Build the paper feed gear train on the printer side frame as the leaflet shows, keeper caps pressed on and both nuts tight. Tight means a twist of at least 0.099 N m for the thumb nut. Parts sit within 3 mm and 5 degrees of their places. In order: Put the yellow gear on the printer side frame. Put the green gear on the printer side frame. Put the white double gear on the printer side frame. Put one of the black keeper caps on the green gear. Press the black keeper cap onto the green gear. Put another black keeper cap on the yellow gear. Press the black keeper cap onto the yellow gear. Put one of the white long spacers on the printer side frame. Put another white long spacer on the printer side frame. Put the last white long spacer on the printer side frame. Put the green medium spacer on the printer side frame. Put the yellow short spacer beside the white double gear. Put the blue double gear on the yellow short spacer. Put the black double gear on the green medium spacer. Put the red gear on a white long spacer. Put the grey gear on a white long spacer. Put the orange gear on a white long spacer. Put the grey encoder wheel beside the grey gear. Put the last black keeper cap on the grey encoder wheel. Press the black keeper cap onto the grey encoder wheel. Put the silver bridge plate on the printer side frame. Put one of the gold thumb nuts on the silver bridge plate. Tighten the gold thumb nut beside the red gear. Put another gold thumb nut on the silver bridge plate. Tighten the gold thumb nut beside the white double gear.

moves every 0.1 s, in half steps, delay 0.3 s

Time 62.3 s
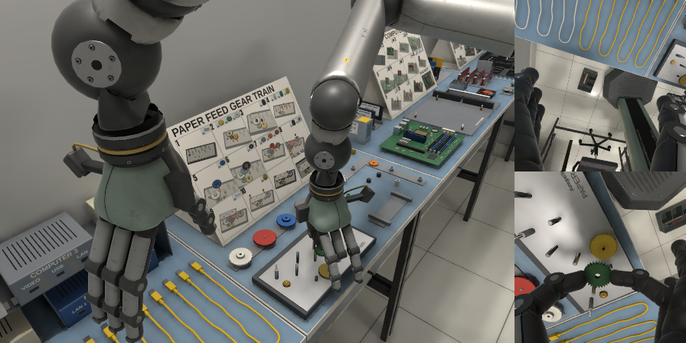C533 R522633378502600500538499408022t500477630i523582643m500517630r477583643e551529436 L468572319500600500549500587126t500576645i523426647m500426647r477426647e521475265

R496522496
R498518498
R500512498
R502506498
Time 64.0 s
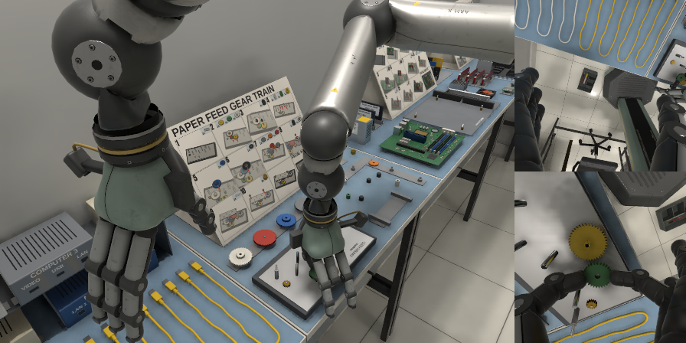C533 R520642374502600500538499408022t500477630i523582643m500517630r477583643e548535432 L469573319500600500549500587126t500576645i523426647m500426647r477426647e521475265

hold
R502500498504500498500
R502500498506500498500
R502500498506500498500
R502500500504500500500
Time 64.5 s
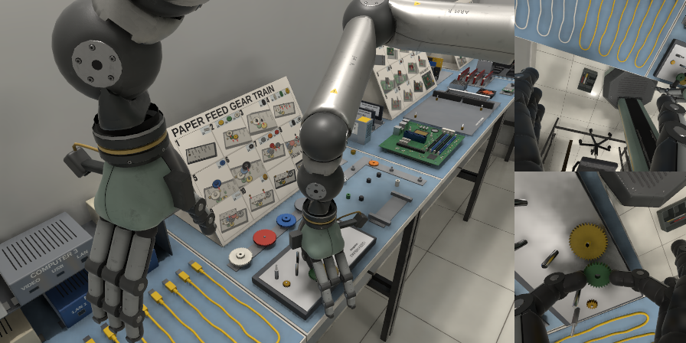C533 R519642375502600501538500408022t500477630i523582643m500517630r477583643e548535431 L469573319500600500549500587126t500576645i523426647m500426647r477426647e521475265

R502500500502500500500
hold
hold
hold
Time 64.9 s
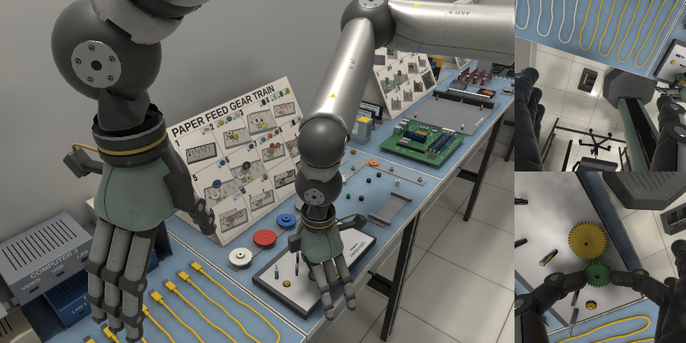C533 R519643374504600505538503408022t500477630i523582643m500517630r477583643e546535428 L468573319500600500549500587126t500576645i523426647m500426647r477426647e521475265

hold
R502500500
R502502502
R504502502
R504502502
R504502500
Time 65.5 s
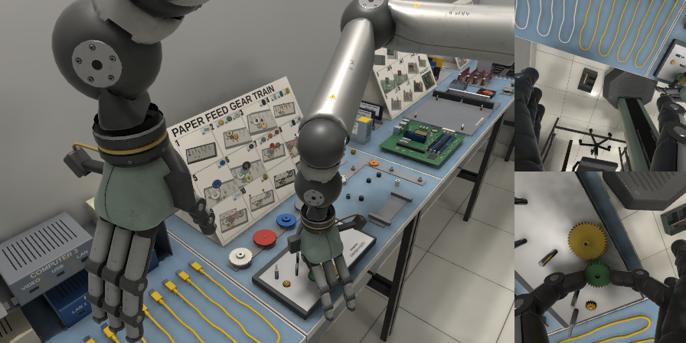C533 R519643374504600505538503408022t500477630i523582643m500517630r477583643e546536428 L469573319500600500549500587126t500576645i523426647m500426647r477426647e521475265

R504502500
R504502500t500504497m500496499
hold
R502502500
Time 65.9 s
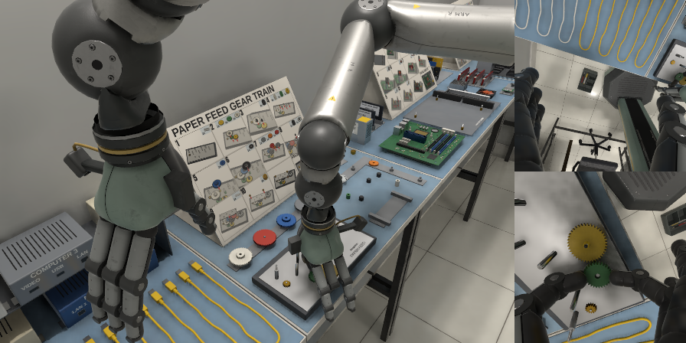C533 R520644374504600505538503408022t500477630i523582643m500517630r477583643e546536428 L469573319500600500549500587126t500576645i523426647m500426647r477426647e521475265

R502502500
R502502500
R502502500
R504502500
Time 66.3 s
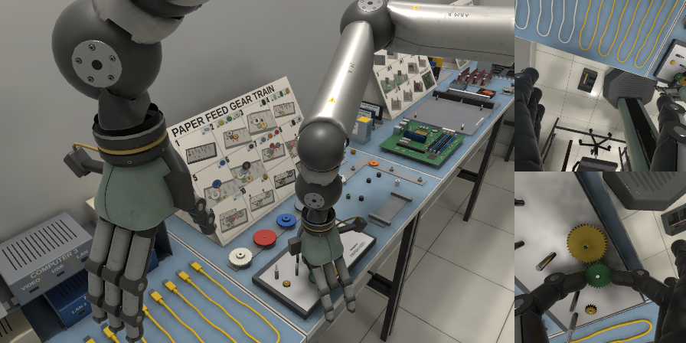C533 R520644374504600505538503408022t500477629i523582643m500517631r477583643e546536428 L469573319500600500549500587126t500576645i523426647m500426647r477426647e521475265

R504502500
R502502500
R502504500
hold
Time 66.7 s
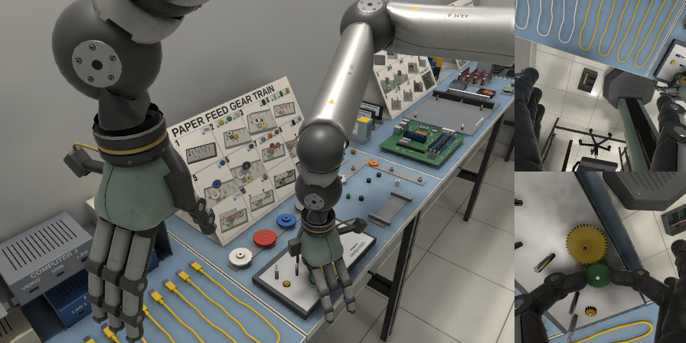C533 R520645374504600505538503408022t500477629i523582643m500517631r477583643e546537427 L469573319500600500549500587126t500576645i523426647m500426647r477426647e521475265

R502502500
hold
hold
R502498500
